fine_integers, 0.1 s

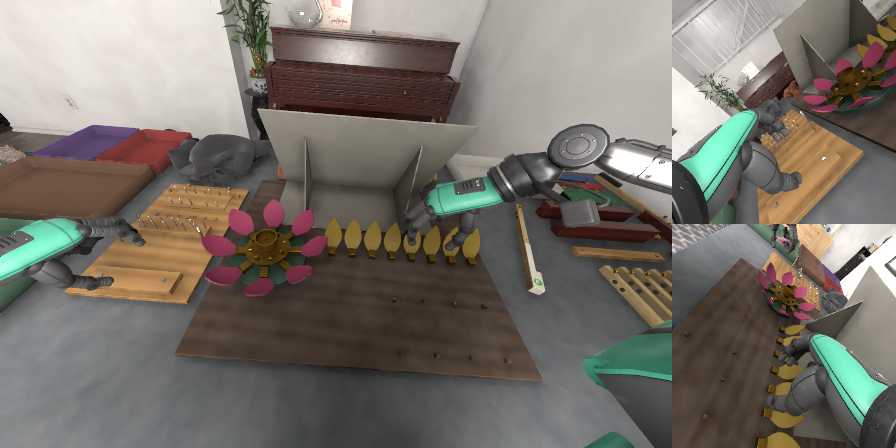R 378 -298 121, 0 0 -100, 53 85 0, 53, tips 15 13 125, 24 81 126, 6 81 126, -10 40 66, -21 40 59. L 491 239 97, 33 -26 -91, -71 57 -42, 58, tips 15 -10 124, 24 -84 125, 6 -83 126, -10 -41 66, -21 -39 60. Base. Camera 173 -27 429, 66 -25 -70, -29 -95 6
37832,-29812,12082,8619,30165,11,5304,1488,1312,12487,2418,8092,12559,591,8140,12582,-988,4008,6595,-2136,3954,5909,49087,23911,9696,-12522,26097,-5766,5848,1549,-1007,12424,2354,-8373,12549,611,-8336,12554,-998,-4056,6602,-2114,-3903,5986,0,0,0

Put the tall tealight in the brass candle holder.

37508,-34313,12151,9926,29761,7,5350,1499,1272,12487,2416,8119,12560,588,8168,12585,-986,4012,6536,-2123,3955,5914,49073,23931,9612,-12531,26104,-5756,5883,1581,-1019,12426,2352,-8460,12547,609,-8360,12552,-1004,-4089,6593,-2159,-3964,5919,-22,-1,-2
